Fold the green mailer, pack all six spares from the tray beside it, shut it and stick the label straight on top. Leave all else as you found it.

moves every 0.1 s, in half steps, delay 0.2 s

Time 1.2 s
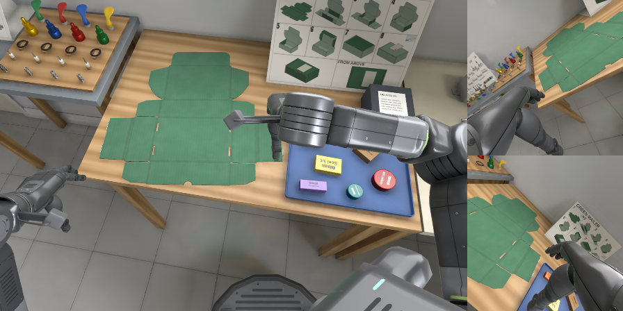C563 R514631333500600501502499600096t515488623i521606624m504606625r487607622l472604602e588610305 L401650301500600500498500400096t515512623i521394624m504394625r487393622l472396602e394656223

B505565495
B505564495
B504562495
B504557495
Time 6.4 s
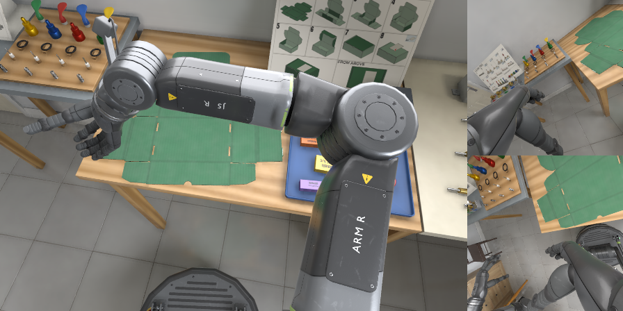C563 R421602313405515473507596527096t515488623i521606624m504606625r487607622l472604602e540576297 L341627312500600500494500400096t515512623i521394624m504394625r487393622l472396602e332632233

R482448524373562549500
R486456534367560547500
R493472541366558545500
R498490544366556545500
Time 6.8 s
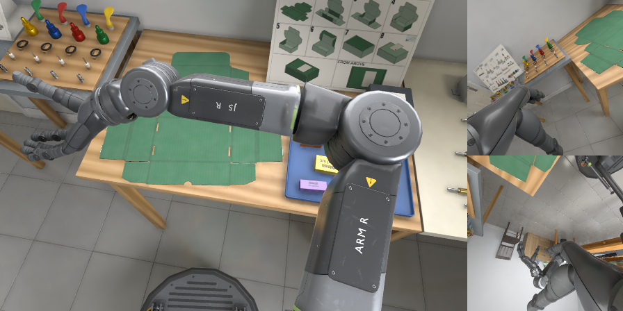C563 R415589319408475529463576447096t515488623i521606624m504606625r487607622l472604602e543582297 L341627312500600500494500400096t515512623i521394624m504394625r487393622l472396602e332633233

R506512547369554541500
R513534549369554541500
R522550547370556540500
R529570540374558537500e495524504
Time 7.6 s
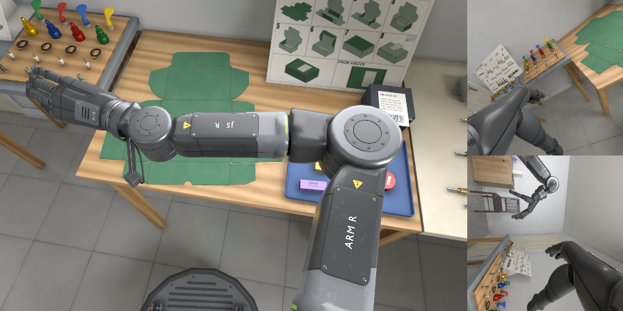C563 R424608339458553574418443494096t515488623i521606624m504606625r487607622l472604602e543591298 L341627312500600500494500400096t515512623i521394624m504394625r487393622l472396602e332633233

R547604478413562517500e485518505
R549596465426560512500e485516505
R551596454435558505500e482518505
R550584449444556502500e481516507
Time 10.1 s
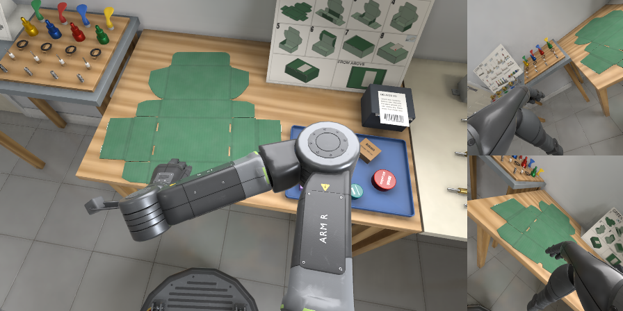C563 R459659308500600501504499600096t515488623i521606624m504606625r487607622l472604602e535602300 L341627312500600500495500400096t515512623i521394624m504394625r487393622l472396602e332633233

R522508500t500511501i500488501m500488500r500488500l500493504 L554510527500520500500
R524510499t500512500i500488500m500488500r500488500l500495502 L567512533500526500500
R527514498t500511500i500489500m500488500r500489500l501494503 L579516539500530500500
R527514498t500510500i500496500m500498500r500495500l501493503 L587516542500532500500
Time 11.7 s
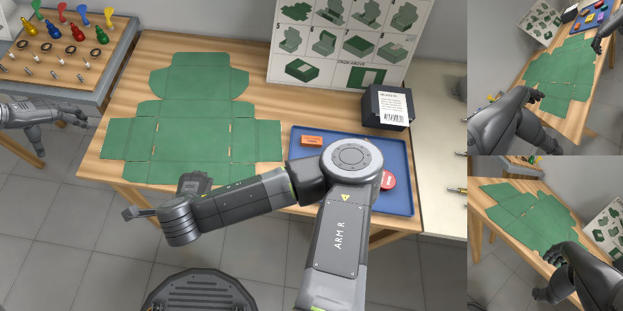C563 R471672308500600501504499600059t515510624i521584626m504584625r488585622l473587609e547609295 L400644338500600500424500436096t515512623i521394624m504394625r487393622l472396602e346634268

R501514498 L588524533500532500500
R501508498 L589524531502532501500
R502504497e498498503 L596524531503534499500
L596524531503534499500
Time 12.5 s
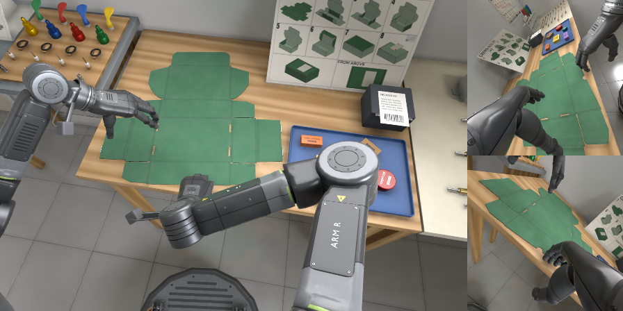C563 R471676308500600501504499600060t515509624i521584626m504584625r488585622l473587609e546610295 L434654350500600500403500474096t515512623i521394624m504394625r487393622l472396602e369638287

L564538515503534499500
L557542511503530499500
L543552504501522498500
L529556500
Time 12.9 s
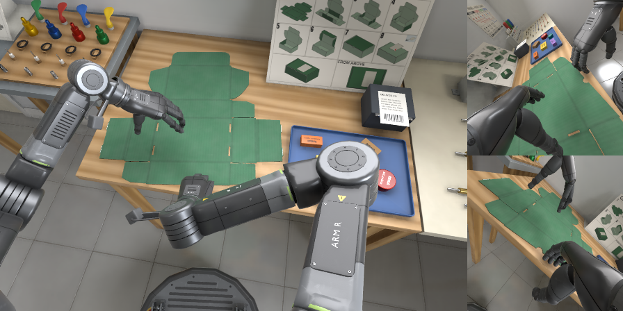C563 R471676308500600501504499600060t515509624i521584626m504584625r488585622l473587609e546610295 L449663354500600500400500499096t515512623i521394624m504394625r487393622l472396602e386636295

L517552496
L511538498
L506524499
L503514499
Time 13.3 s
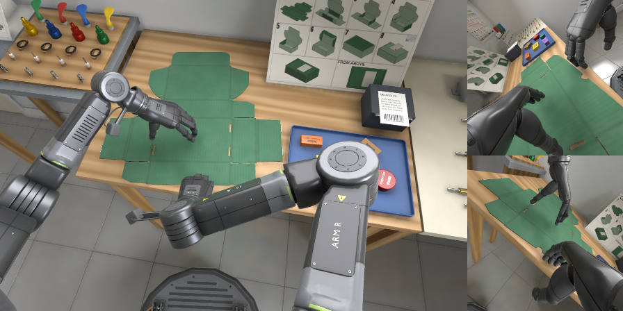C563 R471676308500600501504499600060t515509624i521584626m504584625r488585622l473587609e546610295 L454673354500600500400500504096t515512623i521394624m504394625r487393622l472396602e390639294

L499508497
L499508497
L499508497
L501506498
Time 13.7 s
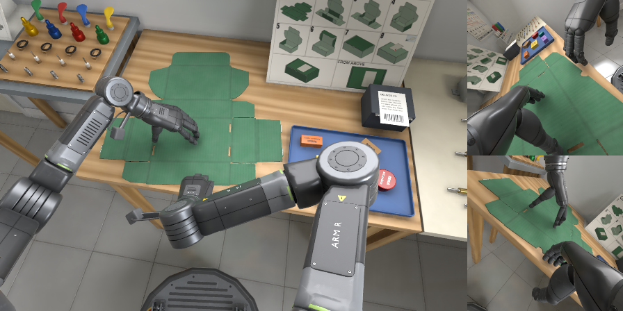C563 R471676308500600501504499600060t515509624i521584626m504584625r488585622l473587609e546610295 L454676354500600500400500504096t515512623i521394624m504394625r487393622l472396602e390640294

L501502498
hold
L499502497
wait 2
Lm500499500
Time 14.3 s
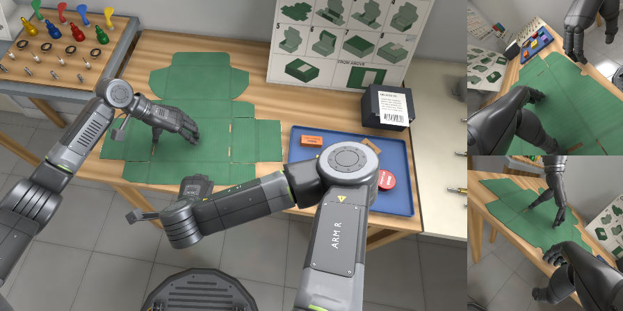C563 R471676308500600501504499600060t515509624i521584626m504584625r488585622l473587609e546610295 L454677354501600500400501503096t515512623i521394624m504394625r487393622l472396602e391640293

hold
R499498497
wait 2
R500500500 Lm500498501
R501504503
R501504506
R501504506 Lm499498500
R500500507
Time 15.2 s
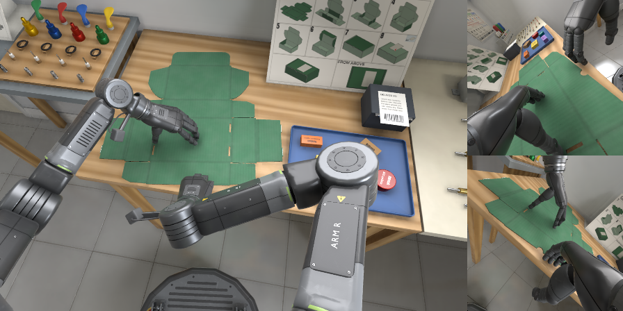C563 R471677308500600501504499600060t515509624i521584626m504584625r488585622l473587609e546611295 L454677354501600500400501503096t515512623i521394624m504394626r487393622l472396602e390640293

R500498507
R500498507
hold
R501498503 Lm500498499
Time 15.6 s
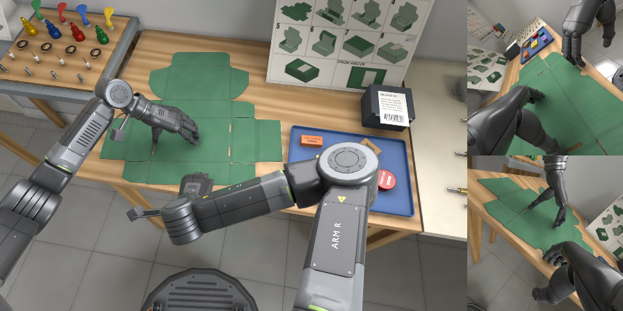C563 R471677310500600501504499600060t515509624i521584626m504584625r488585622l473587609e546611295 L454677354501600500400501503096t515512623i521394624m504394626r487393622l472396602e390640293

R500498500
R500496500
R501494498
R501490498
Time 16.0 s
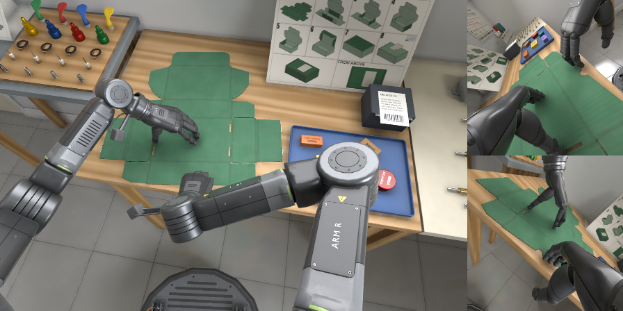C563 R471677310500600501504499600060t515509624i521584626m504584625r488585622l473587609e546611295 L454677354501600500400501503096t515512623i521394624m504393625r487393622l472396602e390640293

R500488500
R500484500
R500482500
R502480501 Lm499499501
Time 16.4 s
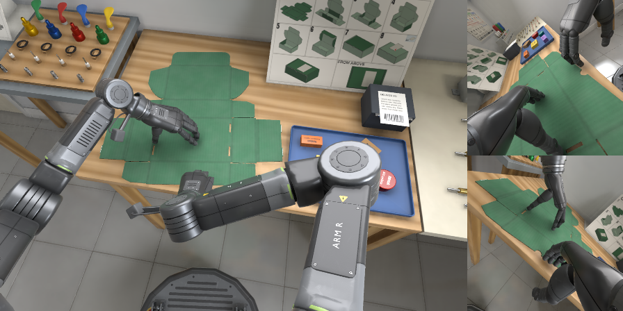C563 R471675310500600501504499600060t515509624i521584626m504584625r488585622l473587609e547610295 L454677354501600500400501503096t515512623i521394624m504393625r487393622l472396602e390640293

R499480502
R500478504
R501480506 Lm500499500
R501484506e502484501
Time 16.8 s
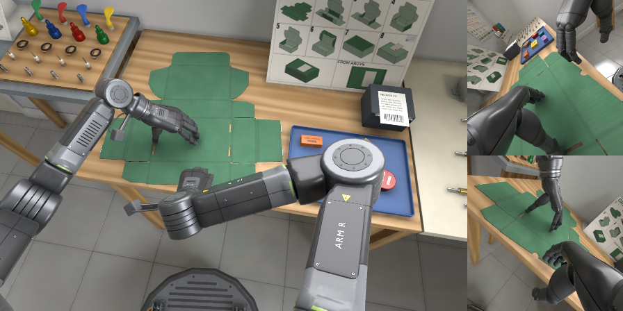C563 R471672311500600501504499600060t515509624i521584626m504584625r488585622l473587609e547608296 L454677354501600500400501503096t515512623i521394624m504394626r487393622l472396602e390640293

R501490503
hold
R500496500
hold
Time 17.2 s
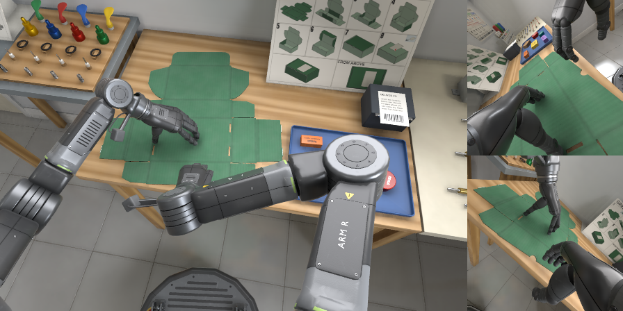C563 R471670312500600501504499600060t515509624i521584626m504584625r488585622l473587609e547606296 L454677354501600500400501503096t515512623i521394624m504394625r487393622l472396602e391640293

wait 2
Rt505502501i500504500m500501500
Rt530518499i501519497m500512501r500504500
Rt551542486i503537489m500536498r499515499l497507498
Rt548563468i505545479m500549490r497535493l492520491
Rt518570455i504533481m500547481r495551479l490528483
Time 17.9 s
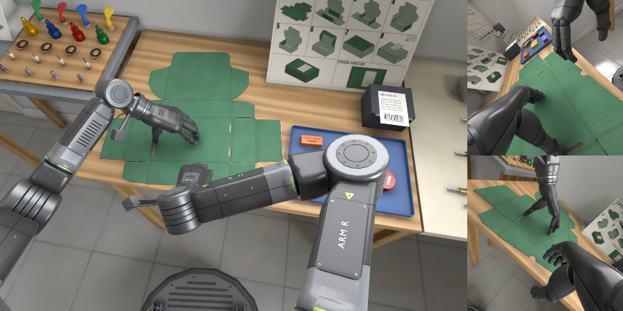C563 R471669312500600501504499600061t535519625i522597624m504592626r488588622l472587609e547605296 L454677354501600500400501503096t515512623i521394624m504394625r487393622l472396602e391640293

Rt488556462i502518487m500532480r496540478l492525482
Rt484530478i501509491m500515489r498521484
Rt492510492i501507493m500507493r499507493
Rt495504498l499501498
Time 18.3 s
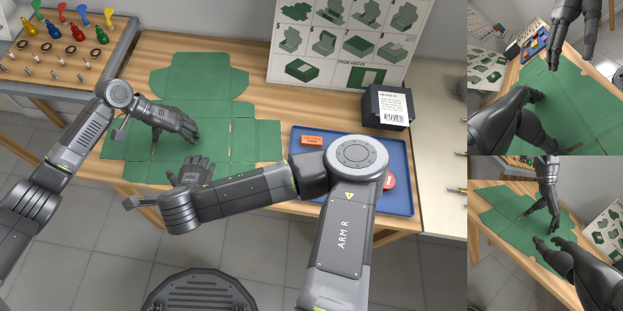C563 R471669312500600501504499600031t564597578i526638603m504649607r483641602l462618591e547605296 L454677354501600500400501503096t515512623i521394624m504394625r487393622l472396602e390640293

R500500496500498500500t496502500
R501500491502494501500t496501501l500499500 L499502494501502503500
R501502487504490500500l499504495 L499502490501504503500
R502504482509486501500 L499502487
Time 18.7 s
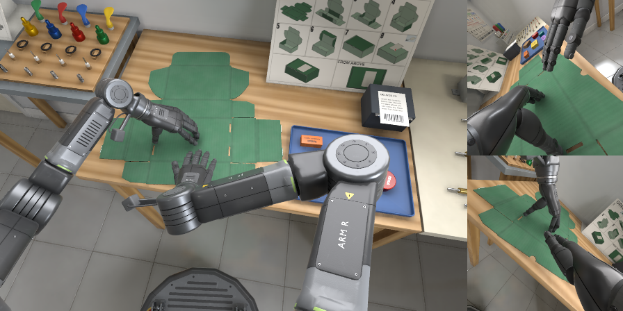C563 R471670312500600501503499600029t557604574i527644597m504653602r482645598l461619590e548606295 L454677354501600500400501503096t515512623i521394624m504394625r487393622l472396602e390640293

R504506476509482501500 L498502484499506502500
R503510469511478502500 L495502482499506502500
R505512467509476504500 L496502481499506502500
R506516466509478504500l500499501 L496502481499506502500m502502501
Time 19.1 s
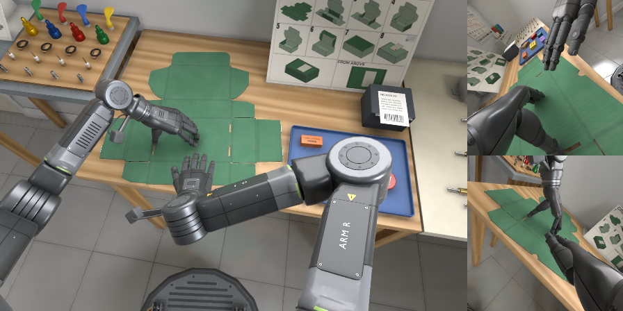C563 R471671309499600506493494600030t556604574i527644597m504653602r482645598l461621588e550607294 L454677352501600501400501506096t515512623i521394624m503392625r487393622l472396602e389641292

R507518467511478502500e520510487 L495502482499506502500
R507518464512478503500l499502497 L495502482499508502500m502503501
R506518461512478503500l499504495 L495502482
R506522461511478502500 L495502482498506503500m501504500
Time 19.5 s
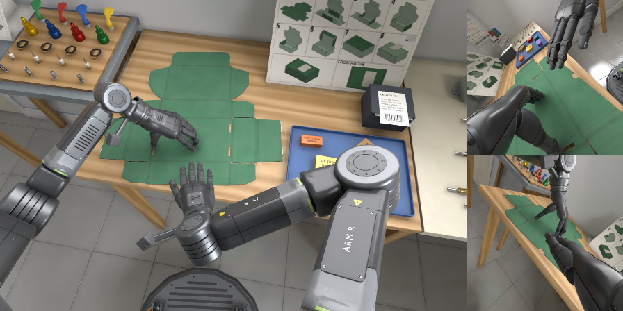C563 R472674303495599513478486597030t556604574i527644597m504653602r482645598l461619590e554609291 L453677349502600501400501510096t515512623i521394624m504391625r487393622l472396602e388642291

R506522461511476502500e518516488 L495502482500506504500
R506524461509476504500 L495502482501508503500
R505526458508476503500 L495502482499508502500m501503501
R508526458507478504500e536534463 L493500481499506502500m502503501
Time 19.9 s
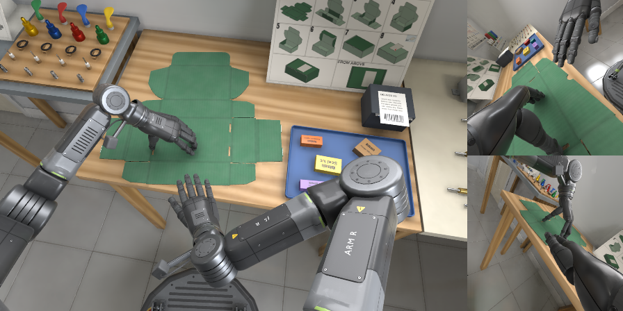C563 R473678296491598520463478590030t556604574i527644597m504653602r482645598l460621588e558613288 L453677347501600501401501514096t515512623i521394624m504393625r487393622l472396602e386643290

R509530453507478504500e546542451 L495500482499506502500
R513532451507476504500e551546440 L496502483
R513536451505476503500e549540439 L497502486499506502500
R515534455505480503500l500499500e546536439 L497502491
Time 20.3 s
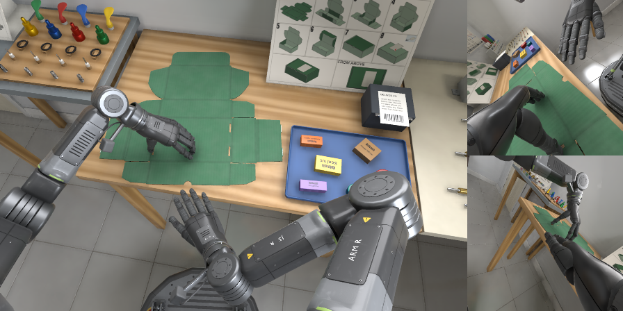C563 R474684287485596523450473582030t556604574i527644597m504653602r482645598l460621588e565620280 L452677344501600500402501517096t515512623i521394624m505395625r487393622l472396602e385643289

R511528462504484505500e537528446 L497500493m501501501
R508520469502488504500l500503497e527520458 Lm501500501
R504512479502492501500
hold
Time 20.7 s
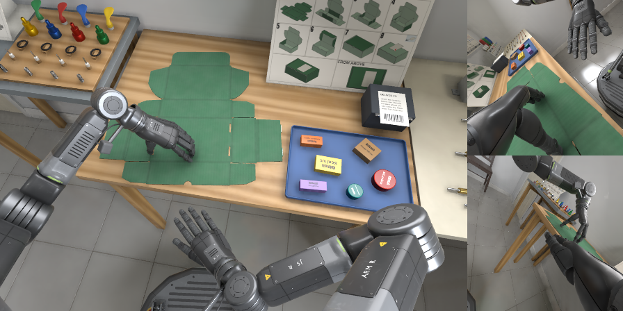C563 R476690279480595524440469574030t556604574i527644597m504653602r482645598l461618591e573626269 L452677342501600500402501519096t515512623i521394624m504395625r487393622l472396602e385644289

Rl500500499
Rl500500499 Lm500499500
Rl500499500
Rl499502497
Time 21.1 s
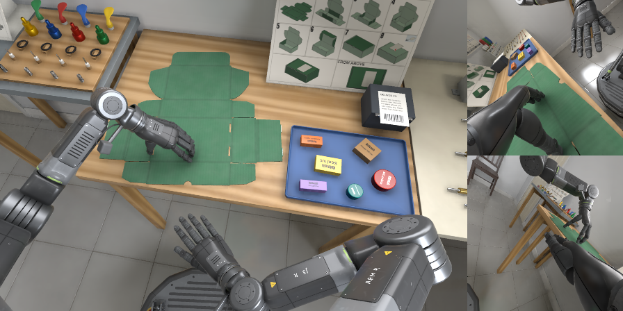C563 R476691277479595524439469572030t556604574i527644597m504653602r482645598l461621588e574627268 L451677342501600500402501519096t515512623i521394624m504395626r487393622l472396602e385644289

Rl499503496
R497498501
hold
hold
Lm500499500
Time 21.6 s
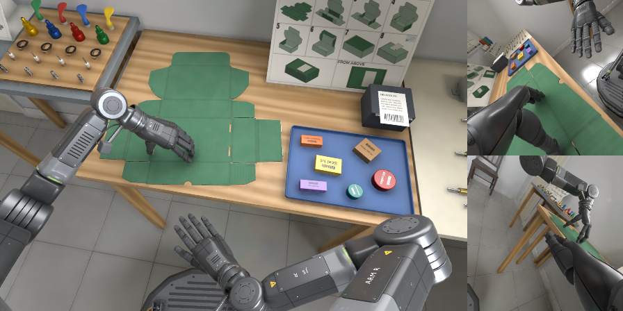C563 R476691277479595524439469573030t556604574i527644597m504653602r482645598l461620588e573627268 L451677342501600500402501519096t515512623i521394624m504394626r487393622l472396602e385644289

L499502497
Lm500498499
Li501491496m500490499r499490497l498495497
Lm500484495r498485494l497494496
Li501492496m501484495l497494496
Li501493496m501484493
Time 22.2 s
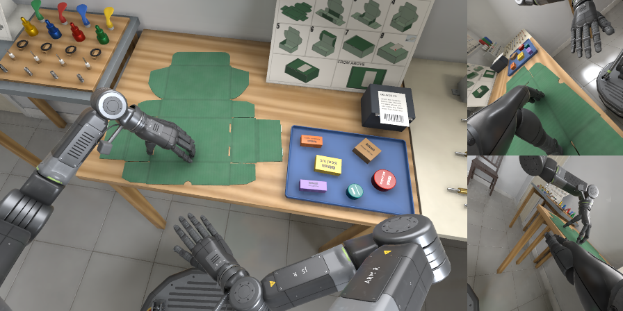C563 R476691277479595524439469573030t556604574i527644597m504653602r482645598l461621588e573627268 L451677342501600500402501519096t515512623i522390622m504385624r486384619l470392600e385644289

Lm500485492r500498499
Li501493497m500487493
Li500493497m500491495
Lm500494497
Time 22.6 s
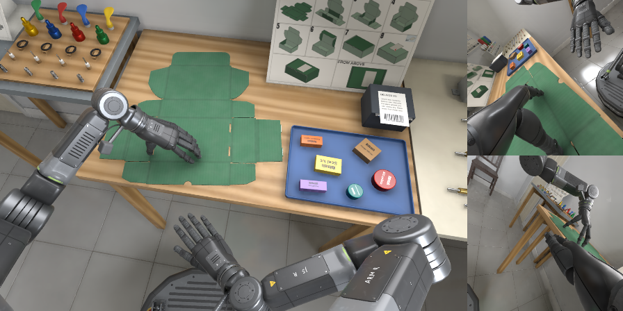C563 R476691277479595524439469573030t556604574i527644597m504653602r482645598l461621588e573627268 L451677342500600500402500519096t515513623i522385620m504365614r486378616l468389598e385644289

Li500498499m500495498
L498498499m500496498
Lm500496497
Lm500495497
hold
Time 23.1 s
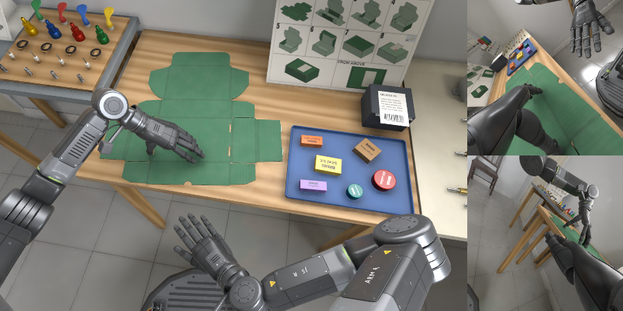C563 R476691277479595524439469573030t556604574i527644597m504653602r482645598l461621588e573627268 L451677342500600500402500520096t515513623i523381618m504357610r486378616l468389598e385644289

Lm500497498
Lm500497498
Rl500499501
Rl500502497 L499496497m500499499
hold
Rl499503496
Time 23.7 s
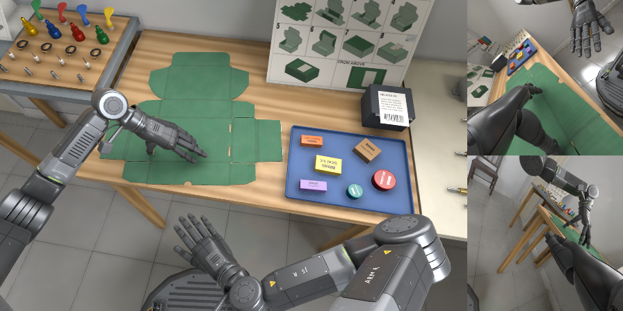C563 R476691277479595524439469573030t556604574i527644597m504653602r482645598l461620589e573627268 L451677342500600500402500519096t515512623i523380618m504350606r486378616l468389598e385644289

hold
Lm500499499
hold
L498492499
L499482502
L498478506502498501500
L501482510501496503500
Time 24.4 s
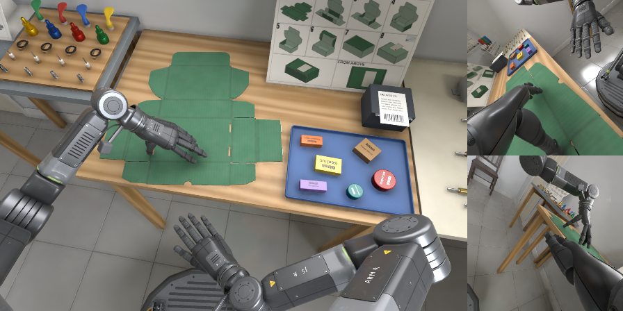C563 R476691277479595524439469573030t556604574i527644597m504653602r482645598l461620589e573627268 L451676342500600500402500519096t515512623i523380618m504349605r486378616l468389598e385643289

L504490517497490505500
L509496527496486507500
L513498535496484507500
L515500536497484505500
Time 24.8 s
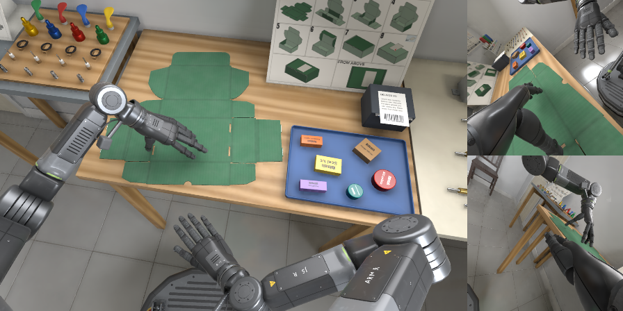C563 R476691277479595524439469573030t556604574i527644597m504653602r482645598l461620589e573627268 L452673345498600499401498515096t515512623i523380618m504349605r486378616l468389598e387641292

L514500533498488503500
L510502525498490503500
L507502519
L502506508
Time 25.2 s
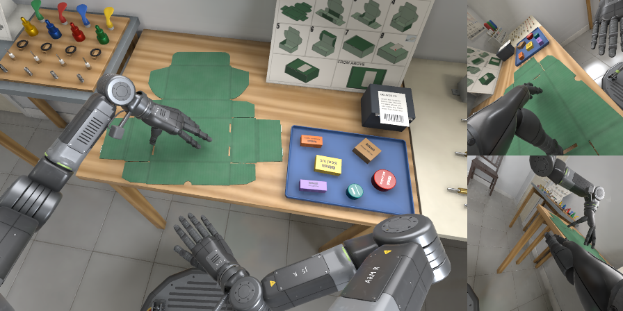C563 R476691277479595524439469573030t556604574i527644597m504653602r482645598l460620588e573627268 L455674352495600496400495506096t515512623i523380618m504349605r486378616l468389598e393637296

L501508503
L498510499
L498512499
L498512499
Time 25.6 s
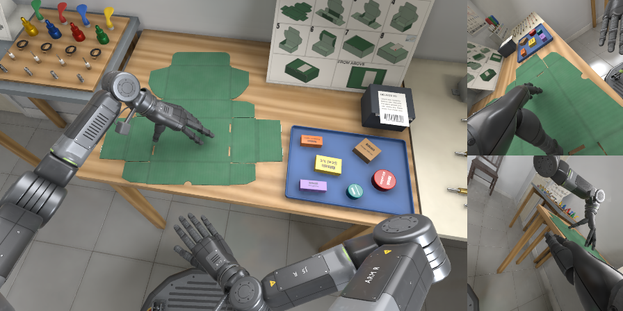C563 R476691277479595524439469573030t556604574i527644597m504653602r482645598l460620588e573627268 L455676354494600495400494504096t515512623i523380618m504349605r486378616l468389598e394637296

L499508497
R500498500
hold
Li500499499
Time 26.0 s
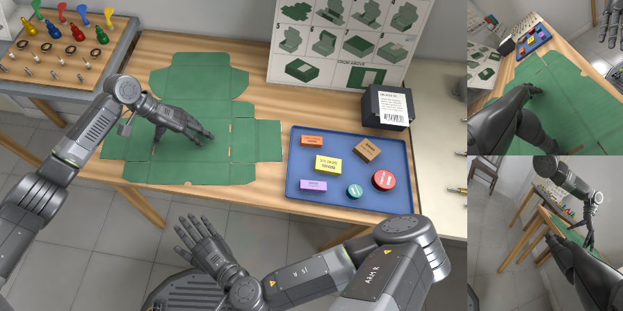C563 R476691277479595524439469573030t556604574i527644597m504653602r482645598l460621588e573627268 L455678354494600495400494504096t515512623i523380618m504349605r486378616l468389598e394638296

Li501496498
Li501494496
Li502494496
Li501496498
L498498496i500501500
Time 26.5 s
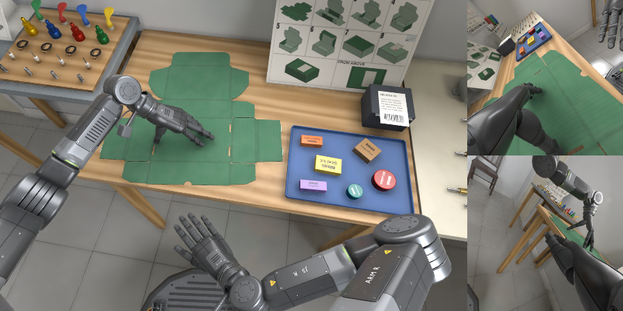C563 R476691278479595524439469573030t556604574i527644597m504653602r482645598l460621588e573627268 L455678354494600495400495504096t515512623i523378616m504349605r486378615l468389598e394638295

L497498493502502501500i499502501
L498498489i499503502
Rl500502497 L497498486500504500500
L495498485500506500500
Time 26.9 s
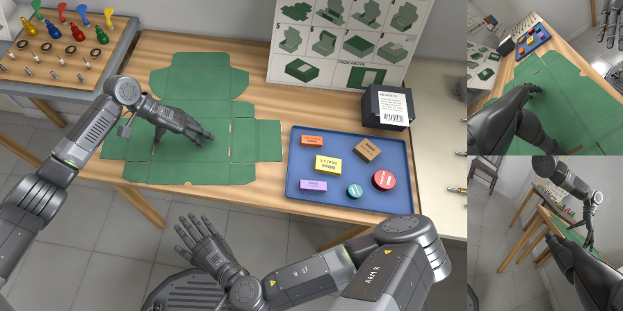C563 R476691278479595524439469573030t556604574i527644597m504653602r482645598l460621588e573627268 L455678353494600496400494505096t515512623i523379617m504349605r486378615l468389598e394638295

L494498484500506500500r501501500
L494498484500506500500i500502501
L495498482500506500500i501500500
L496498483500506500500i501499499r500499500
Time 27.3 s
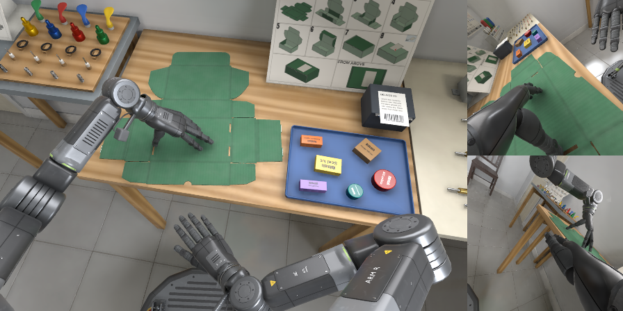C563 R476691278479595524439469573030t556604574i527644597m504653602r482645598l461621588e573627268 L454678350494600496401494508096t515512623i522380617m504349605r486378615l468389598e392639294

L496498483500506500500i501499499
L495498485500506500500
L496498483500506500500
L496498483500506500500i499501501
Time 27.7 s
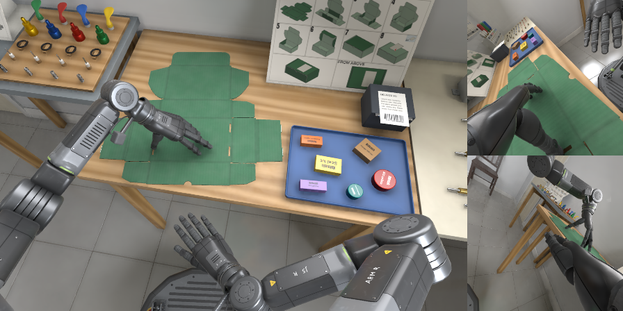C563 R476691278479595524439469573030t556604574i527644597m504653602r482645598l461621588e573627268 L454678347494600497401494512096t515512623i523379617m504349605r486377615l468389598e390640293

L496498483500506500500
L495498485500506500500
L495498485
L495498485500504500500i501501500
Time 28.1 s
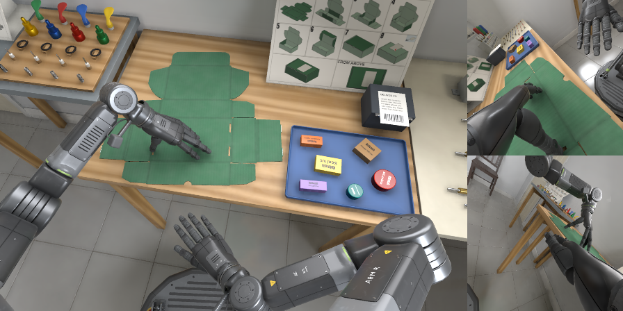C563 R476691278479595524439469573030t556604574i527644597m504653602r482645598l461621588e573627268 L453678345494600497401494516096t515512623i522380617m504349605r486377615l468389598e389641292

L496498488500504500500
L497498491500504500500i502500500
L498498492i501502501
L499498494500502500500i500502501
